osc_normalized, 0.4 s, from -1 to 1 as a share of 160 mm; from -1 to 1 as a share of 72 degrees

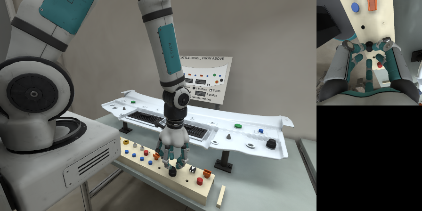R 363 -158 102, 0 0 -100, 30 -95 0, 36, tips 0 -26 147, 25 -8 147, 15 21 147, -16 21 147, -25 -8 147. Base. Camera -66 -357 485, 80 50 -33, 53 -85 1

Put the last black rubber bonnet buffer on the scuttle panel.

[0.007, -0.006, -0.185, 0.000, 0.000, 0.000, 0.54, 0.000, 0.000, 0.000, 0.000, 0.000, 0.000, 0.000, 0.000, 0.000, 0.000, 0.000, 0.000, 0.000, 0.000, 0.000, 0.000, 0.000, 0.000]
